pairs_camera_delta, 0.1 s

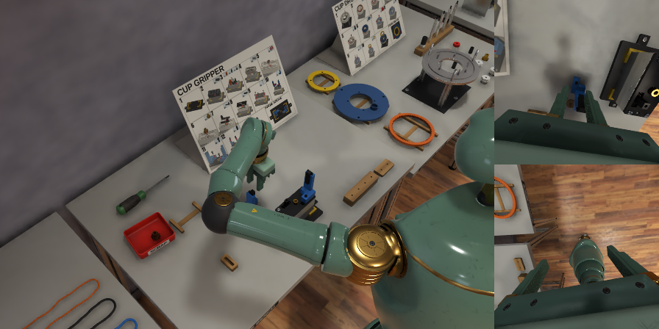R 758 -58 1293, 0 65 76, 82 43 -37, 110. L 24 53 1381, 0 64 76, 70 55 -46, 30. Base. Camera 1184, 0 -65 -76

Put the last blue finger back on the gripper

R: position x=+0 y=+0 z=+0 | L: position x=+1 y=+28 z=+28 | base forward=+0 left=+0 turn_left=+0.0
